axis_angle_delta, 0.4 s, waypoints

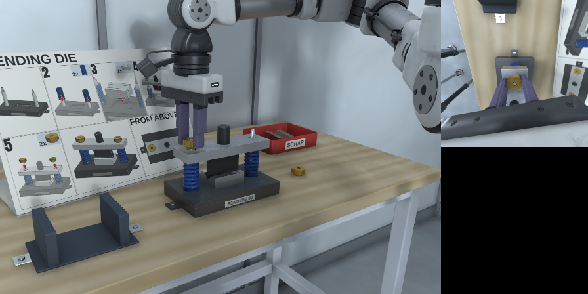R 612 181 847, 0 0 -100, 97 23 0, 29. Base. Camera 1 537 1061, 78 -54 -31, -56 -83 2

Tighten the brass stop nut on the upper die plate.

position: 0.1 0.1 0.0; rotation: -0.03 -0.03 -1.00 2.7; gripper: 4.4
base: 0.0 0.0 0.0
